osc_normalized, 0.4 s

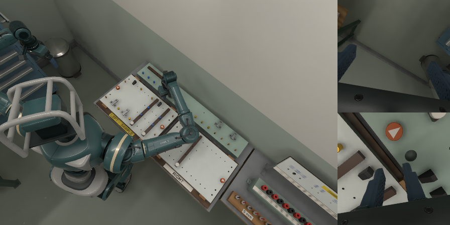R 476 -292 42, 3 -2 -100, 71 -70 3, 28. L 339 362 195, 0 0 -100, 0 100 0, 110. Base. Camera -59 -402 1047, 40 6 -91, 34 -94 9

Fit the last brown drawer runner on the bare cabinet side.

[0.354, 0.305, -0.001, -0.008, -0.003, 0.441, 0.49, 0.000, 0.000, 0.000, 0.000, 0.000, 0.000, -1.00, 0.000, 0.000, 0.000]
